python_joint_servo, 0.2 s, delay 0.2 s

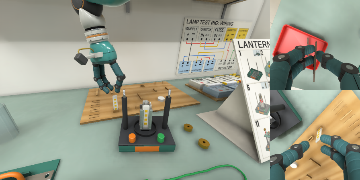R joints 105 23 -99 59 105 -82 9, 543 -45 934, 0 -18 -98, 71 69 -12, 20, tips 0 -19 145, 12 18 147, -12 18 147. L joints 57 102 -65 114 -90 55 -39, 405 443 928, 26 -4 -96, 34 -93 13, 0, tips 0 9 145, 12 -8 146, -12 -7 146. Torso joints 486. Base. Head -16 24. Camera 197 -25 1077, 88 -25 -41, -27 -96 0
right.servo_j([1.829, 0.401, -1.729, 1.026, 1.838, -1.424, 0.160])
right.gripper.move(0.020)
right.move_thumb(0.000, -0.019, 0.145)
right.move_index(0.012, 0.018, 0.147)
right.move_middle(-0.012, 0.018, 0.147)
left.servo_j([0.987, 1.788, -1.135, 1.991, -1.563, 0.956, -0.688])
left.gripper.move(0.000)
left.move_thumb(0.000, 0.009, 0.145)
left.move_index(0.012, -0.008, 0.146)
left.move_middle(-0.012, -0.007, 0.146)
torso.move(0.486)
base.move(0.000, 0.000, 0.000)
head.move(-0.278, 0.419)

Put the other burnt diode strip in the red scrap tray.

right.servo_j([1.830, 0.403, -1.729, 1.030, 1.837, -1.422, 0.162])
right.gripper.move(0.019)
right.move_index(0.012, 0.017, 0.146)
left.servo_j([0.894, 1.798, -1.182, 2.004, -1.823, 0.841, -0.671])
left.move_thumb(0.000, -0.002, 0.140)
left.move_index(0.012, 0.000, 0.143)
left.move_middle(-0.012, 0.003, 0.142)
head.move(-0.277, 0.418)
